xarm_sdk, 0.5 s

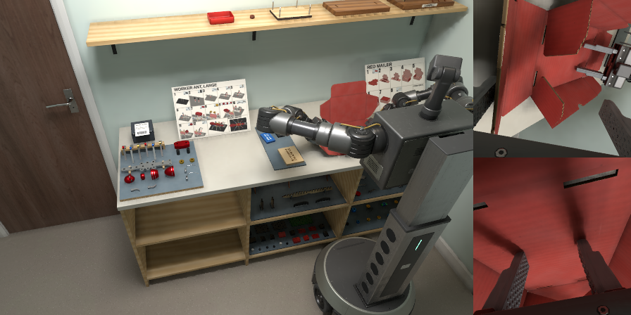R 481 -107 818, 2 58 -82, -100 2 0, 55. L 484 144 904, -2 -79 -62, -1 -62 79, 110. Base. Camera -801 983 2037, 72 -20 -66, -27 -96 0
right.set_servo_cartesian([481.4, -106.7, 818.1, -179.9, 35.4, -91.3])
right.set_gripper_position(422)
left.set_servo_cartesian([483.8, 143.7, 904.3, 128.1, 0.1, -1.3])
left.set_gripper_position(850)
base.move(0.0, 0.0, 0.0)

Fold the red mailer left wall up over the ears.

right.set_servo_cartesian([480.8, -106.0, 802.1, -180.0, 34.6, -91.4])
right.set_gripper_position(424)
left.set_servo_cartesian([486.6, 120.1, 920.7, 135.0, -1.1, -0.2])
